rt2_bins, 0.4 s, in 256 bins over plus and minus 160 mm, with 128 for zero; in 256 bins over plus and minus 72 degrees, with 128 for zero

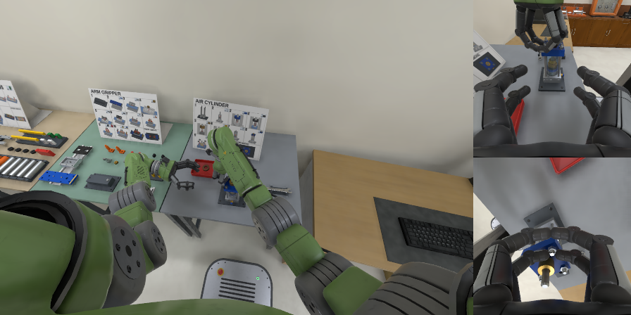R 491 121 148, 0 0 -100, 90 -44 0, 0, tips 18 -7 130, 18 5 130, -18 12 130, -18 -12 130. L 461 259 160, 0 -97 -26, -100 0 0, 72, tips 18 44 147, 18 -44 147, -18 -43 147, -18 44 146. Base. Camera 106 13 843, 58 8 -81, 14 -99 0

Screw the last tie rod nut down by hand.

0 132 125 128 128 128 94 255 128 130 128 128 127 127 128 126 128 128 130 127 128 128 128 128 128 128 110 128 128 128 128 128 128 128 128 128 128 128 128 128 128 128
